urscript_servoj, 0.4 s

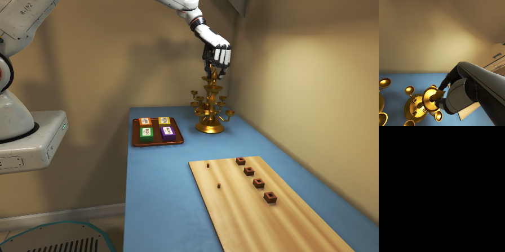R joints -21 35 68 -60 78 57, 771 154 246, 0 -1 -100, 71 -71 1, 10, tips 19 44 177, 24 86 178, 9 63 99, -14 59 88, -31 57 80. Torso joints 505. Base. Camera 393 -678 392, 29 87 -39, 95 -30 5
servoj([-0.3745, 0.6132, 1.1860, -1.0459, 1.3533, 0.9955])
rq_move(237)
set_thumb([0.019, 0.044, 0.177])
set_index([0.024, 0.086, 0.178])
set_middle([0.009, 0.063, 0.099])
set_ring([-0.014, 0.059, 0.088])
set_little([-0.031, 0.057, 0.080])
set_torso([0.505])
set_base([0.000, 0.000, 0.0000])

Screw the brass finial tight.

servoj([-0.3752, 0.6146, 1.1818, -1.0460, 1.3559, 0.9941])
rq_move(224)
set_thumb([0.021, 0.040, 0.176])
set_index([0.023, 0.092, 0.178])
set_middle([0.009, 0.063, 0.098])
set_little([-0.031, 0.058, 0.079])
set_base([0.000, 0.000, 0.0002])
